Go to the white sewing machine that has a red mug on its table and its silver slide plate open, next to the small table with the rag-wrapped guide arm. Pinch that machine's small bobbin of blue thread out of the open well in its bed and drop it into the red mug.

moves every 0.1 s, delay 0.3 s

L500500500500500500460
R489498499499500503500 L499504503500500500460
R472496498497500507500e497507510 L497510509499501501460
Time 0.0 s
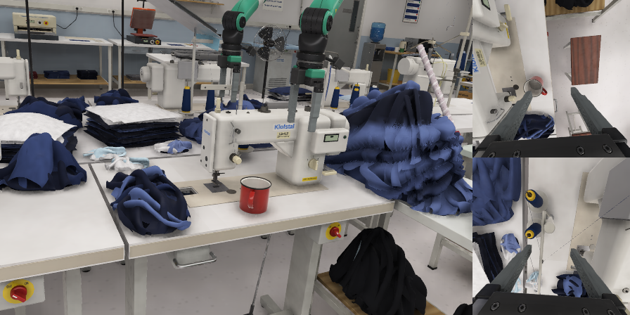C519 R500571600500600500545500410080e523467637 L547566503500600500545500410080e569462542

R454489493494500513500 L495517515499503502460e504518516
R442482487491500517500 L493522521499504503471e507525524
R438473480489500521500 L492525526498504504500e510532532
R437466476489500523500 L491525530498505505500
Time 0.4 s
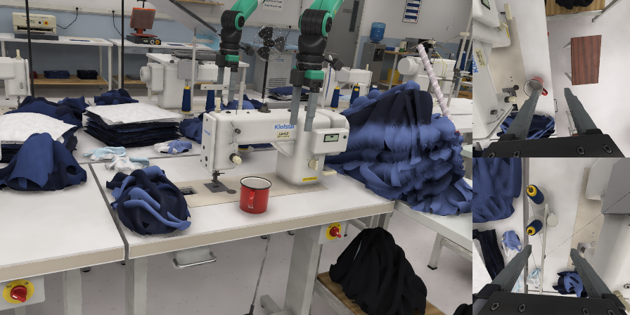C519 R496570600496600498545500410080e523467637 L547567505500600499544500410046e569463542

R439458474489500524500 L490524532498505505500
R443452473489500524500 L490524532498506506500
R447446472489500523500 L489522532498506506500
R451442473489500522500 L489519533498506506500
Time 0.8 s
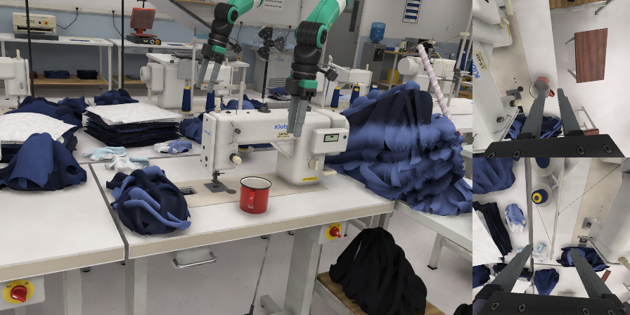C519 R475561593473595486545500411080e523472643 L544575514495600498539500408024e572473553

R456443476490500520500 L490514531498505505500
R462446481491500518500 L491511528498504505500
R472459486493500513500 L493507521499503504500
R484474492
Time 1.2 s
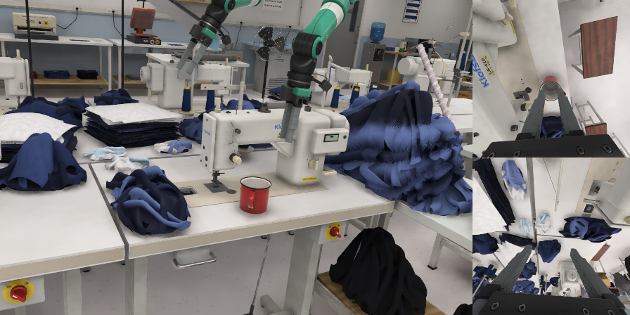C519 R461546585454586477545500411080e524473645 L541581522490599496534500406024e573478560

R493488496498500504500
hold
hold
hold
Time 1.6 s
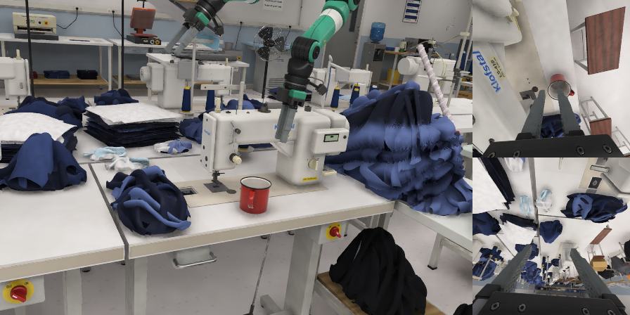C519 R452534581443577471545500411080e524474646 L539583529486599496531500405024e577482567

hold
B501505495
B502512486
B503521476
B504529467
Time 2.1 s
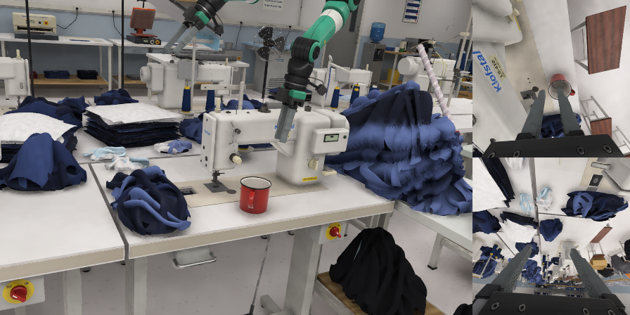C519 R452533581442577471545500410080e524474646 L539583529485599496531501405024e577482567

R500500500 B506537458
B508545449
B509552441
B511557434
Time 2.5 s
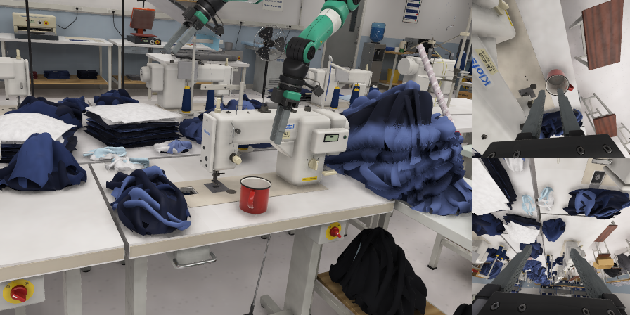C519 R451534581440577476537500407080e528474640 L533583522485599497523500403024e574482557

B512562428
B513567423
B514571419
B515573416
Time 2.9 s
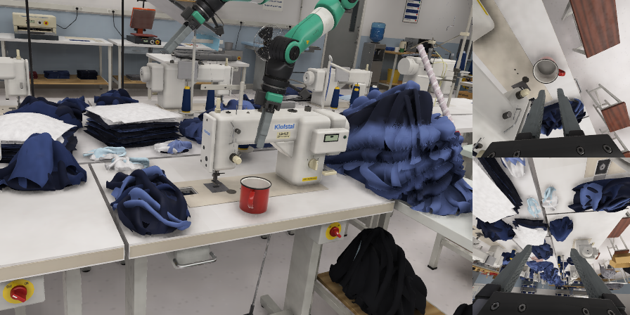C519 R449534582437577486522500403080e533474630 L521583511485599499507500400024e568482542

B516574414
B516575413
B516575413
L500500500 B515574415
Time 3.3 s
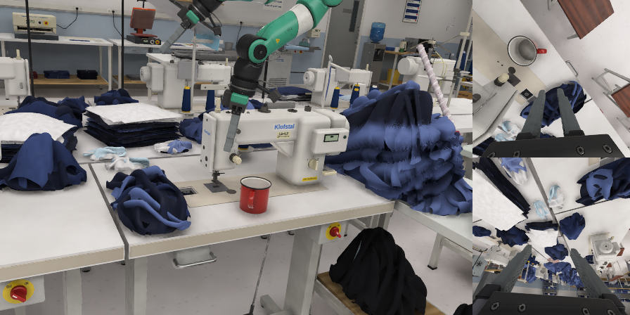C519 R446533584436577500500500400080e539474612 L499583498485599503485500401024e553482518

B514571418
B514568422
B513564426
B512559432
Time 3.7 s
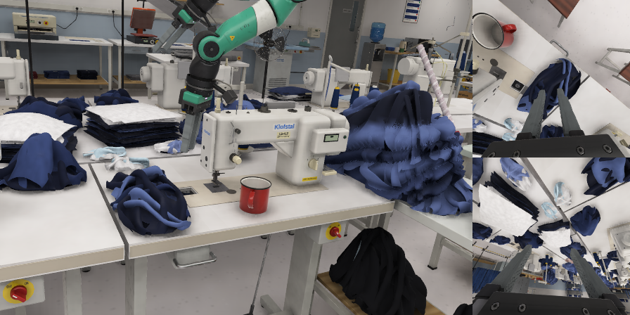C519 R443533587438577517473500404080e540474586 L472583490486599506459500409024e525482493

B510553438
B508547446
B506540454
B505532463
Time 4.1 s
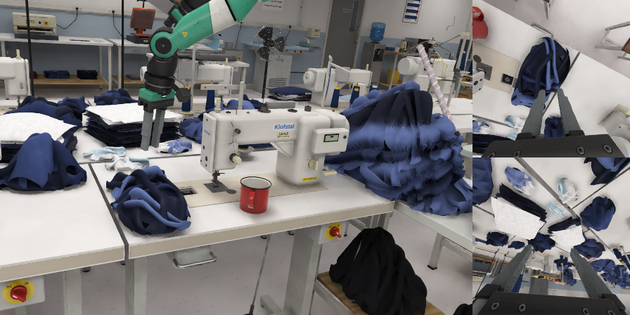C519 R441533590443577529455500411080e536474570 L450583489488599509442500419024e504482481

B504524472
B502516482
hold
hold
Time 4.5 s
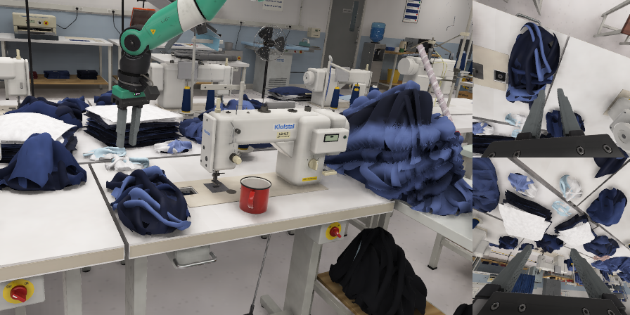C519 R440533591446577535445500417080e533474561 L438583490489599510433500426024e491482477

hold
hold
hold
L510501512502503502500
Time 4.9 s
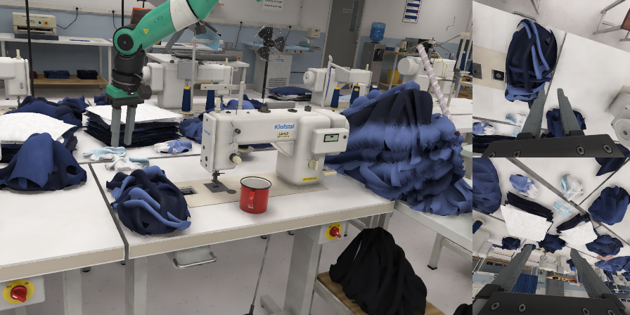C519 R441534591447577536444500417080e532474560 L437583490489599511432500427024e489482476

L520502524504506504500
L534503538506509506500
L541504547507510507500
L545504551508511507500
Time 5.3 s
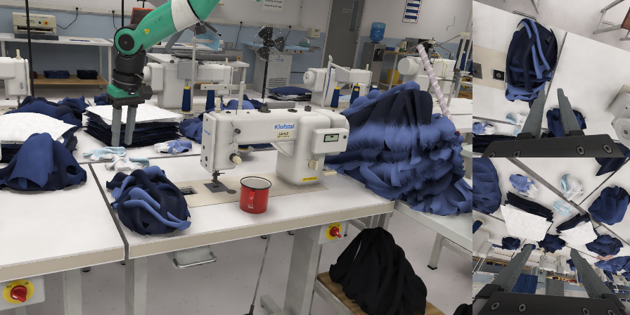C519 R440533591447577536444500417080e532474560 L439584492488599512431500428024e493484476

L547503554509512507500
L547503554510513507500
L547503555510513507500
L547503555511513507500
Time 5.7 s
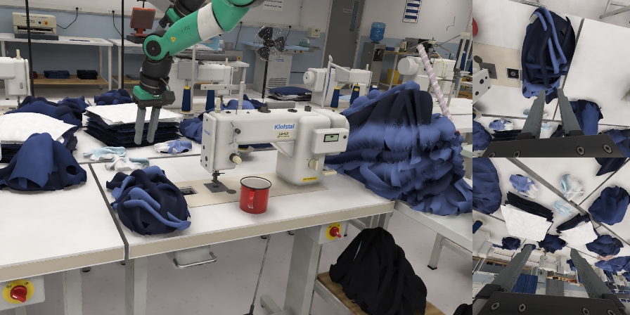C519 R440533591447577536444500417080e532474560 L452585507483596521423500436024e508488476

L547503554511513506500
L543502550510512505500
L536502542509510504500
L524501529
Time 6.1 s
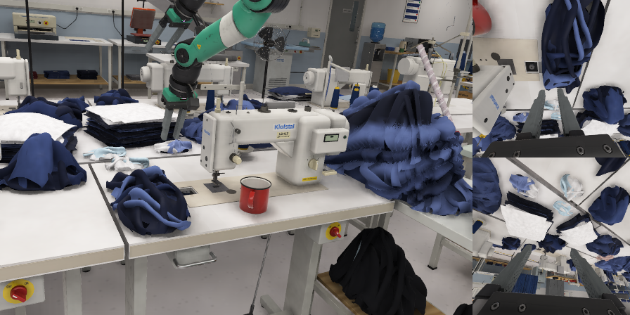C519 R440533591447577536444500417080e532474560 L466586524479592533415499447024e516489475

L514501516504504501500
hold
hold
hold
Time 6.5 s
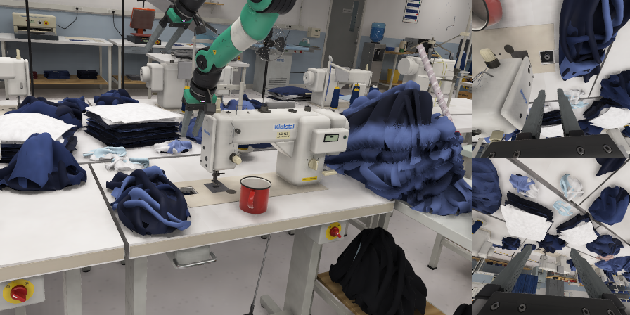C519 R440533591447577536444500417080e532474560 L475586534479589541411499455024e518490475

hold
hold
R500503500e500503500 L500503500e500503500
R500509500e500509500 L500509500e500509500
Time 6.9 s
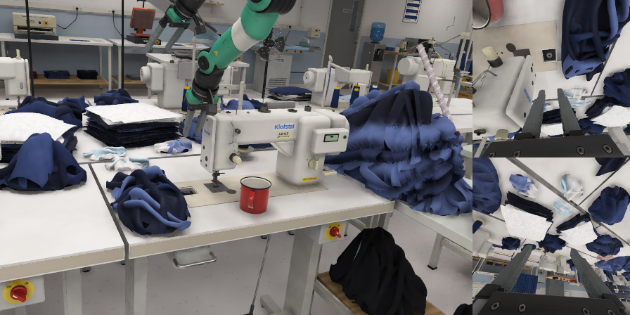C519 R440533591447577536444500417080e532474560 L476586535479589542410500456024e518490476

R500517500e500517500 L500517500e500517500
R500525500e500524500 L500525500e499524501
R500532500e499527500 L500532501e497527504
R500535500e498528500 L500535501e496529505
R500534500e499529500 L500534500e497529504
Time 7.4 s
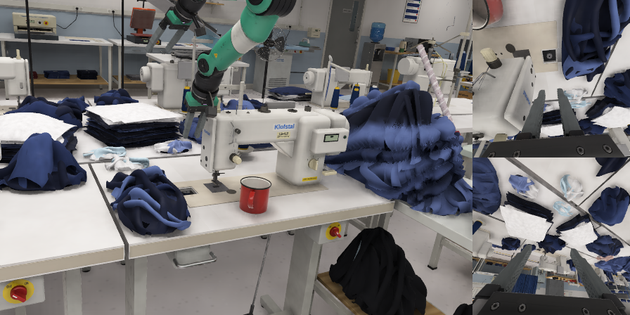C519 R440537591447577536444500417080e532478560 L476589535479589542410500456024e517493476

R500532500e499529500 L499531500e499529502
R500530500e500529500 L500530499e500529500
R500529500e500529500 L500530500e500529500
R500529500e500529500 L500530500e500529500
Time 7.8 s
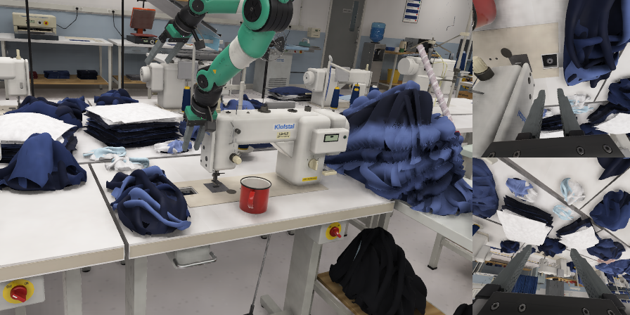C519 R441546591447577536444500417080e532484560 L476598535479588542410500456024e516500477

R500529500e500529500 L500529500e500529500
R500529500e500529500 L500528500e501529499
R500528500e500529500 L500528500e501529498
R500529500e500529500 L500529500e501530499
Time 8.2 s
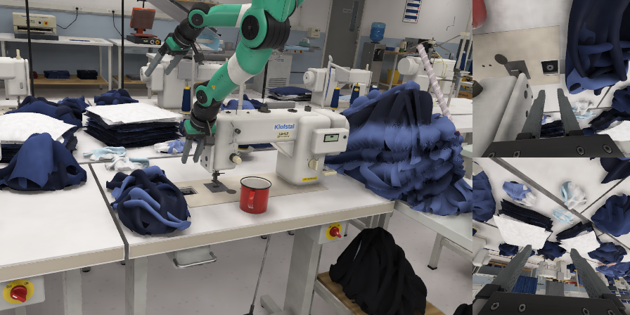C519 R441556591447577536444500417080e532496560 L476609535479588542410500456024e516511477

R500529500e500530500 L500529500e501530499
R500529500e500530500 L500529500e501530499
R500526500e501531500 L500526500e503530497
R500520500e502528500 L500521500e505528495
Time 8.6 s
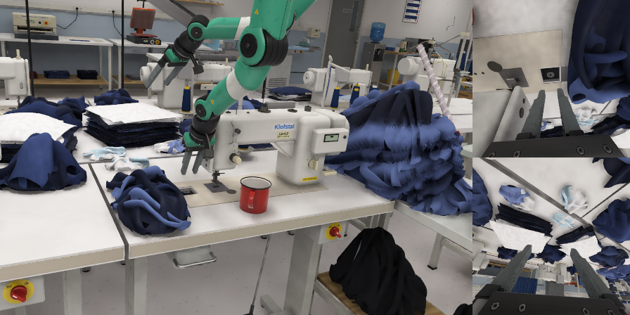C519 R440564591447577536444500417080e532502560 L476616535479588542410500456024e516518477

R500513500 L500513500e504519495
R500506500
hold
hold
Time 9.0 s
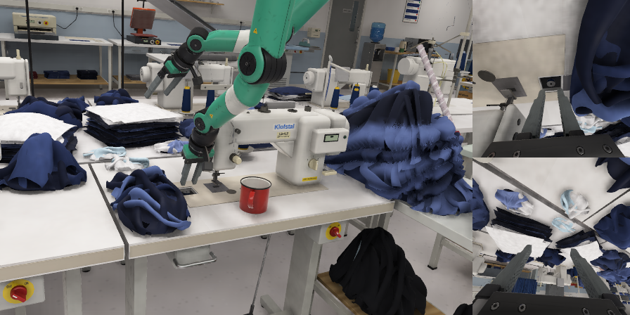C519 R440572591447577536444500417080e532512560 L476625535479589542410500456024e517527476

L500505500
L499510500
L498514503
L497515505
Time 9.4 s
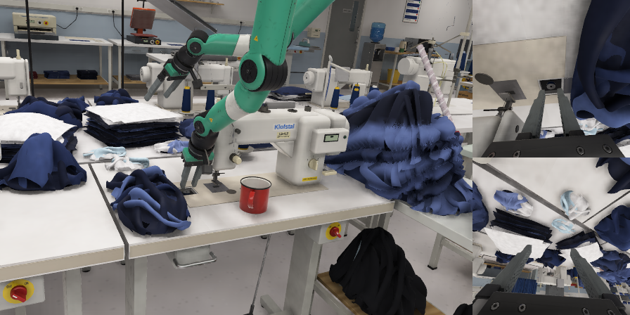C519 R440573591447577536444500417080e532514560 L476626535479588542410500456024e517530476

L497514506
L497511506
L497508505
L497506504
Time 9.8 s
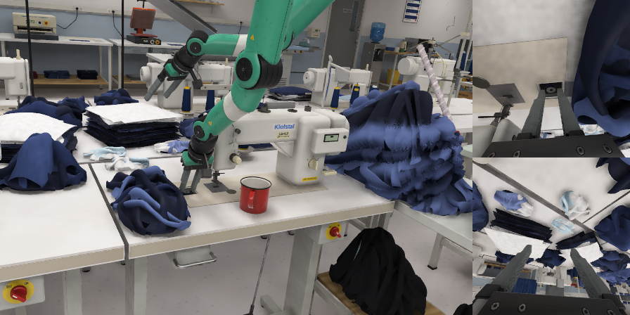C519 R440573591447577536444500417080e532514560 L475630536479588542410500456024e515529479

hold
hold
hold
L500500500500500500491
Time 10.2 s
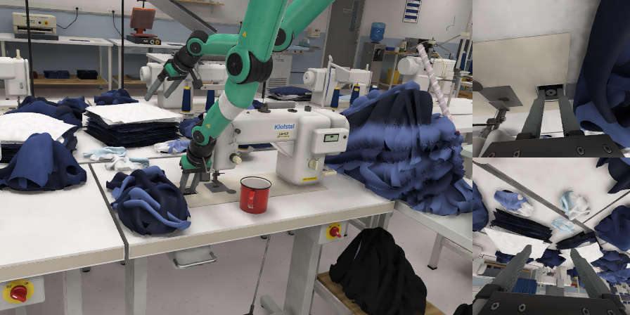C519 R440573591447577536444500417080e532514560 L474633538479588542410500456024e510528485

hold
hold
hold
hold
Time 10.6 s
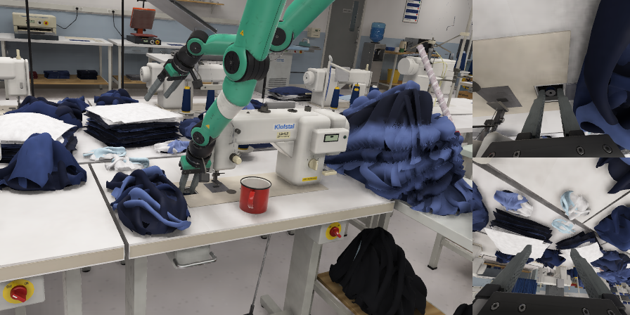C519 R440573591447577536444500417080e532514560 L474633538479588542410500456024e508527486

hold
L500500499500500500494
hold
hold
L500500500
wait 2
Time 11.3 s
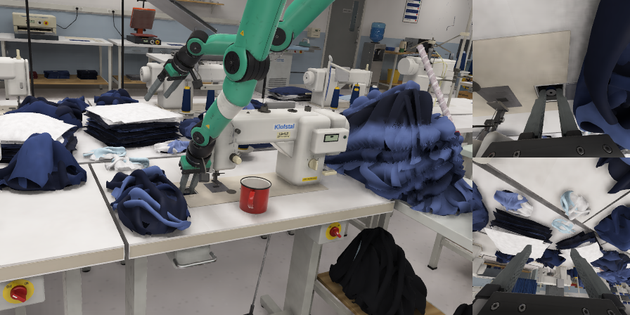C519 R440573591447577536444500417080e532514560 L474633538479588542410500456020e509527486

hold
hold
L501500501
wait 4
L502491497502500501500
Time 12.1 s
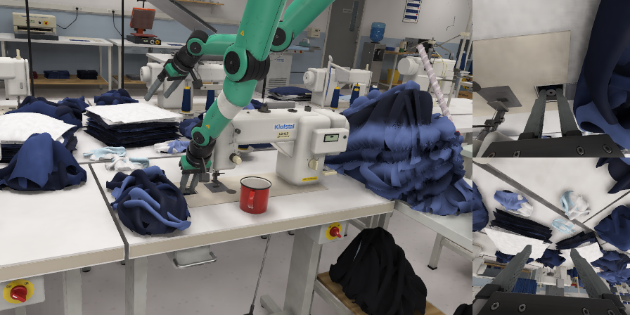C519 R440573591447577536444500417080e532514560 L474633538479588542410500456020e509527486

L503480493503500502500
L508465484506502503500
L512454476509505504500
L521449468509510504500
L530449463508514503500
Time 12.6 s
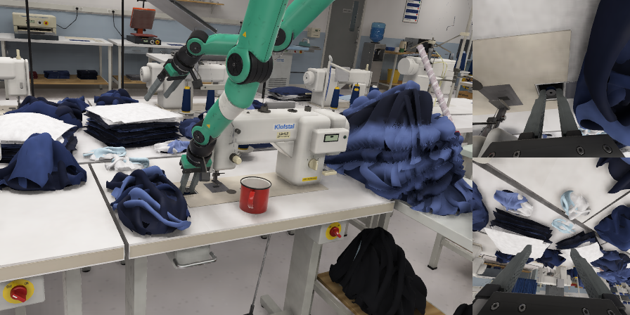C519 R440573591447577536444500417080e532514560 L475630537479588543410500456020e515529478

L543454462504518502500
L553461462500520500500
L562471466496522499500
L568479471493522498500
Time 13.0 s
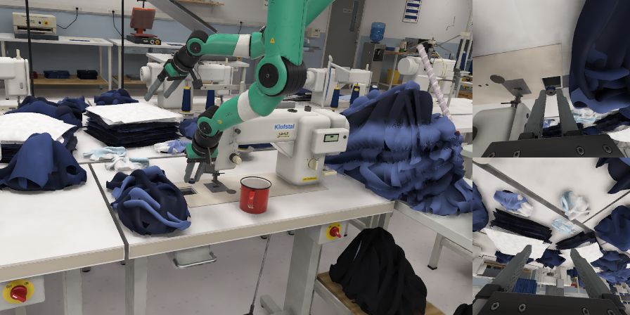C519 R440574591447577536444500417080e532514560 L481615527480583552406500465020e534528462

L566488480492520498500
L561494488492517499500
L555498494492514499500
L550499499493512499500
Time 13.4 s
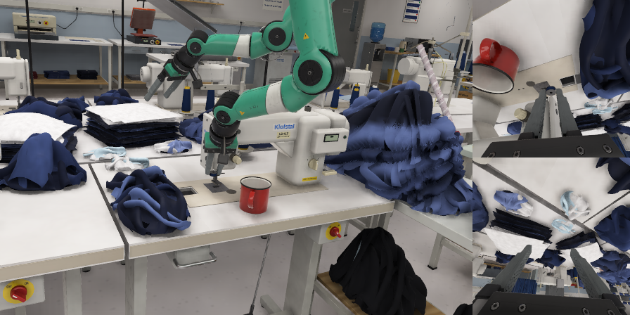C519 R440574591447577536444500417080e532514560 L496607518491585552401500483020e545524454

L546499503493509500500
L538499505495507500500
L525499505
hold
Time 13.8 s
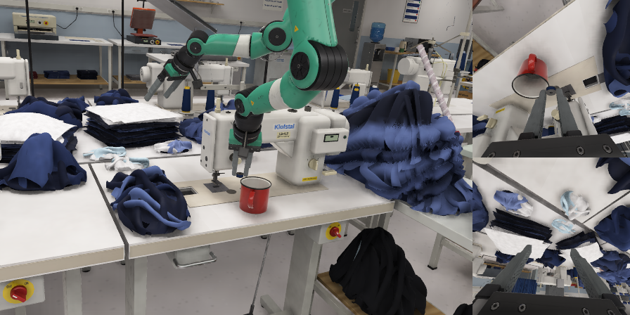C519 R441574591447577536444500417080e532514560 L514606514499589545400500499020e537521438

hold
hold
hold
hold
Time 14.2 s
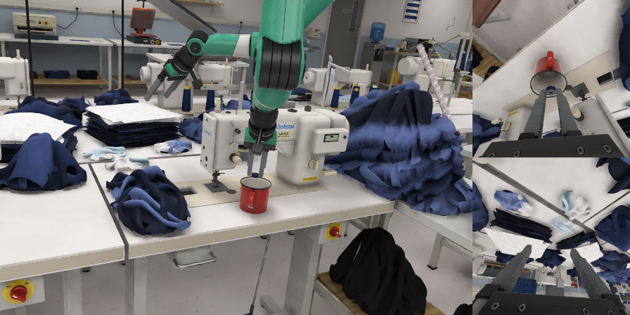C519 R440574591447577536444500417080e532514560 L524605516502591541400499505020e521522436

L501507502
L501515505499500500500
L502524507498500500500
L502529508
L502528507498500500500
